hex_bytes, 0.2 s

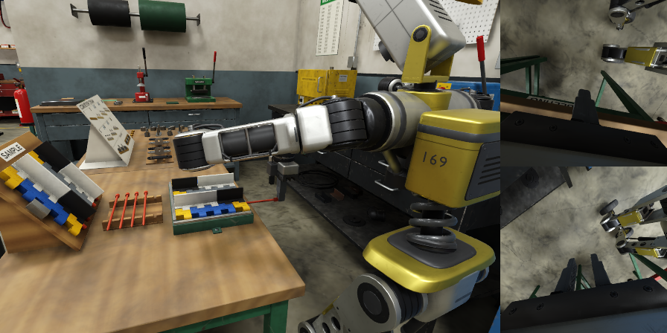R 465 259 940, 0 100 0, 2 0 -100, 28. L 101 370 760, 0 100 0, 31 0 -95, 0. Base. Camera 412, 1 34 94, 100 -2 0

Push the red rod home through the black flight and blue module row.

800800800800800800BF97BD80B806800800800FEC800800800
